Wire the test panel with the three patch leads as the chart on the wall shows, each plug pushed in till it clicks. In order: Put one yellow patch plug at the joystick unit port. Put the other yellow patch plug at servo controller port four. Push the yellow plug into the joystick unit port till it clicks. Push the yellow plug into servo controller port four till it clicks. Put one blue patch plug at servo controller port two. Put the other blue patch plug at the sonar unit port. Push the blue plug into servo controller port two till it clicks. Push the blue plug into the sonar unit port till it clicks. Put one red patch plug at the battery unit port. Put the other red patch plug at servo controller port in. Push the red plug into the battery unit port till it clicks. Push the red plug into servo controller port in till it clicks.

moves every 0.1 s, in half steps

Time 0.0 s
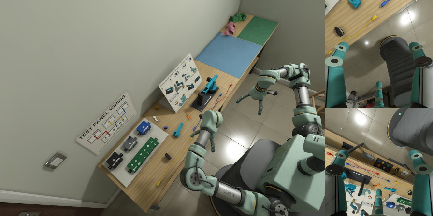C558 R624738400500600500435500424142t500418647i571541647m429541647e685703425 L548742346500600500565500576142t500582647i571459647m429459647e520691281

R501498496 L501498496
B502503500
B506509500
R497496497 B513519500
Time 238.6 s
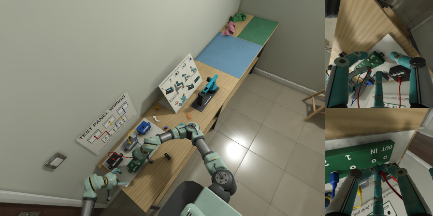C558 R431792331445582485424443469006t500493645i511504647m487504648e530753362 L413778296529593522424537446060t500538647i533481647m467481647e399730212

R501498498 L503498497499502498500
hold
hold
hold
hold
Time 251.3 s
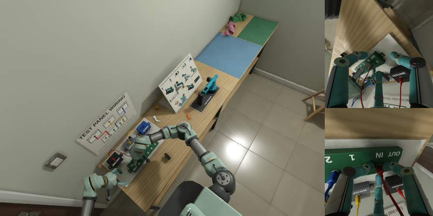C558 R430797332468593485415464461026t500479647i518510647m482510647e517745359 L413778296530593522424537447060t500538647i533481647m467481647e399730213

Ri492496500m508495500
Ri492495499m510495499
Ri490495498m511495497
Ri489495498m513494496
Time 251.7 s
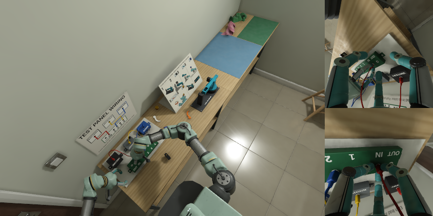C558 R429797332467593485415464461016t500479647i513506649m488506649e517745359 L413778296530593522424537447060t500538647i533481647m467481647e399730213

Ri488495496m512495495
Rm512496495
Ri488496495
Rm512497495
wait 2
R504500501
R504496499
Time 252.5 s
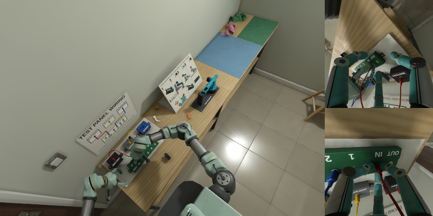C558 R429797332467593485415464461015t500479647i512505650m488505650e517745359 L413778296530593522424537447060t500538647i533481647m467481647e399730213

R504492499
R504490499
hold
hold
hold
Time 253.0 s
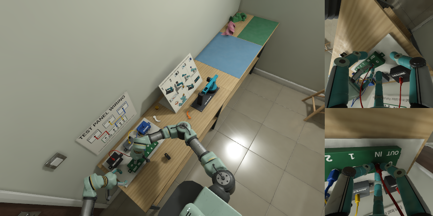C558 R429796331468594485415465461015t500479647i512504650m488504650e517744359 L413778296530593522424537447060t500538647i533481647m467481647e399730213

Ri494498498m506499498
Ri500501500m500501500
Rt500498500i501501500m499501500
Rt500497500i502502499m498502499
Rt500495500i503502499m497502499
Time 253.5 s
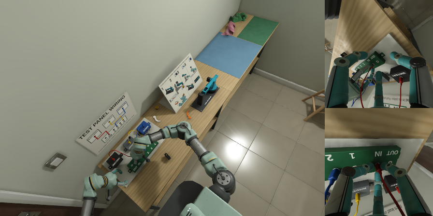C558 R430795332468593485415464461019t500477647i514505650m486505650e517744359 L413778296530593522424537447060t500538647i533481647m467481647e399730213

Rt500493500i508505498m492506498
Rt500486500i515510498m485510498
Rt500481500i518512498m482512498
Rt500488499i513509498m487509498
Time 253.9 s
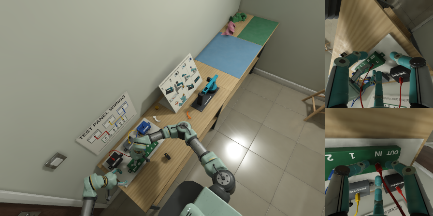C558 R430796332468593485415464461049t500462647i527514648m473514648e517744359 L413778296530593522424537447060t500538647i533481647m467481647e399730213

Rt500497499i506505499m494505499
Rt500503500
Rt500504500
Rt500503500
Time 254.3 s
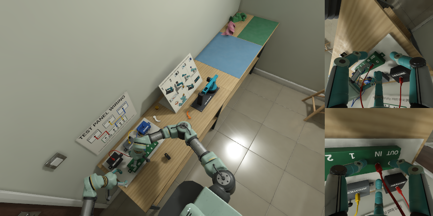C558 R430796332468593485415464461061t500460647i533519647m467519647e517744359 L413778296530593522424537447060t500538647i533481647m467481647e399730213

hold
R506494500
R511488503
R519478507
R528472510
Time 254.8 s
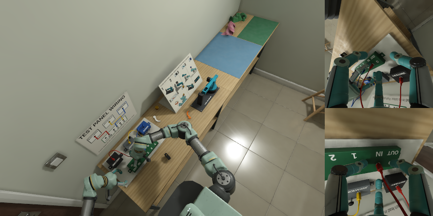C558 R431795332468593485415464461059t500462646i533519647m467519647e518743360 L413778296530593522424537447060t500538647i533481647m467481647e399730213

R536464510
R544458508
R549454504
R552454501500498500500
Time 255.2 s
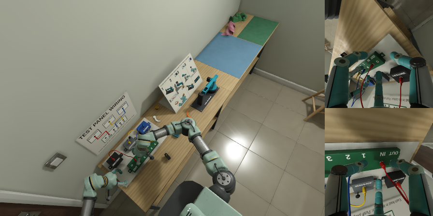C558 R438788334467593485415464461059t500462646i533519647m467519647e524740364 L413778296530593522424537447060t500538647i533481647m467481647e399730213

R553456496500496500500
R550456493500494500500
R551456489500494500500
R552456486500494500500
